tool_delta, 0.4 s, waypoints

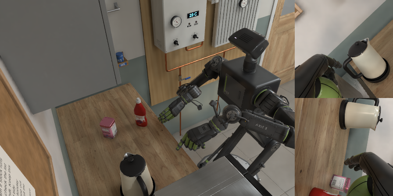R 22 960 1021, -74 61 30, -39 -1 -92, 96, tips 15 -12 123, 21 106 124, 4 106 125, -13 107 122, -28 104 102. L 111 782 623, -26 96 -6, 94 27 22, 72, tips 15 13 123, 15 -106 124, 6 -44 74, -10 -40 66, -22 -39 59. Base. Camera 2002, -6 62 78, 100 9 0

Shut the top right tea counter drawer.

R498499505500501500500t500501500i500500499m500500500r500499500l500500500 L505497501500499500499t500500500i500500500m500500500r500500499l500500500 B489511500
